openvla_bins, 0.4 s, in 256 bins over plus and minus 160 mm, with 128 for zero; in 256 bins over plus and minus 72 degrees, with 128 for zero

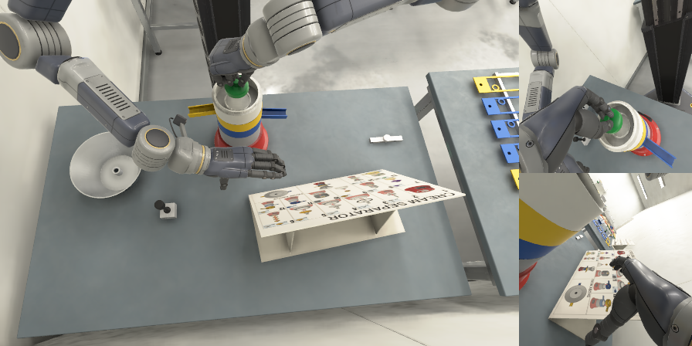R -16 10 653, 39 52 76, 91 -35 -23, 96, tips 15 -28 114, 21 121 114, 4 121 116, -13 122 111, -28 117 93. L -48 -201 593, 2 30 95, 90 40 -14, 4, tips 15 -38 124, 24 -53 125, 6 -59 125, -10 -43 56, -22 -42 51. Base. Camera 791, 2 -33 -94

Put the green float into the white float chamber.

128 128 128 128 128 128 255 128 128 128 128 128 128 128 128 128 128 128 128 128 128 128 129 130 132 129 129 128 0 128 128 128 128 128 128 128 128 128 128 128 128 128 128 128 128 128 128
